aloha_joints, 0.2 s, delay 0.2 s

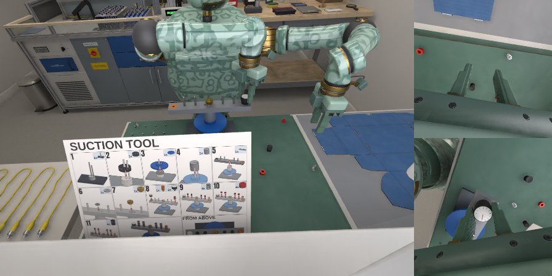R joints 129 -9 -90 91 -98 104 -64, 374 125 179, 0 0 -100, 77 64 0, 30. L joints 130 64 -107 107 -115 113 -89, 501 338 145, 1 0 -100, 100 -7 1, 39. Torso joints 196. Base. Camera 986 -5 577, -72 -2 -70, 2 100 -5
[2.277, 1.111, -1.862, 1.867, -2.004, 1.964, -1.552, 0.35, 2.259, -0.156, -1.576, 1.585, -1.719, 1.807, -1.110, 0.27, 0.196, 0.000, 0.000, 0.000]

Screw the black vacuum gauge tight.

[2.283, 1.113, -1.860, 1.869, -2.005, 1.969, -1.554, 0.35, 2.227, -0.157, -1.541, 1.586, -1.779, 1.859, -0.177, 0.00, 0.194, 0.000, 0.000, 0.000]
